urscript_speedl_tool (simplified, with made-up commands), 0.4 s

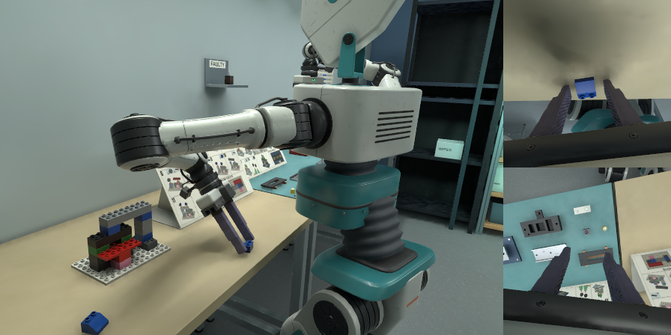R 220 145 1336, 0 100 0, -76 0 -65, 57. L -3 419 810, 55 82 -16, 29 0 96, 56. Base. Camera 438, 1 25 97, 100 -4 0

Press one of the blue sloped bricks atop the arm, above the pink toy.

right: speedl(in_tool([0.000, 0.000, 0.000, 0.00, 0.00, 0.00]), a=5)
right: rq_move(142)
left: speedl(in_tool([-0.001, 0.000, -0.001, 0.00, 0.00, 0.00]), a=5)
left: rq_move(255)
set_base([0.000, 0.000, 0.000])
